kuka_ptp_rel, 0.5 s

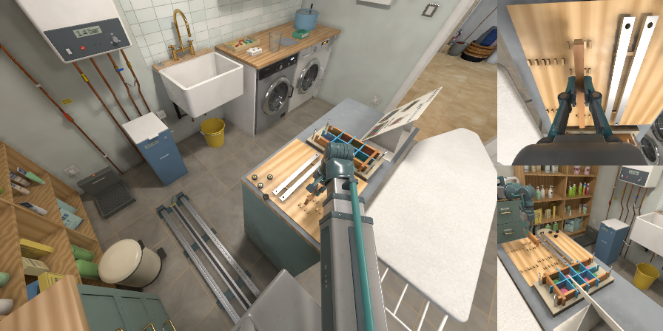R joints -36 98 32 33 0 -98 36, 468 309 961, 0 0 -100, 0 100 0, 11. Torso joints 630. Base. Camera 6 225 1613, 42 45 -79, 73 -68 0

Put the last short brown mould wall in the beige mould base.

PTP_REL {A1 1.73, A2 -0.38, A3 60.4, A4 60.4, A5 0.06, A6 0.25, A7 -1.24}
GRIP(0.0)
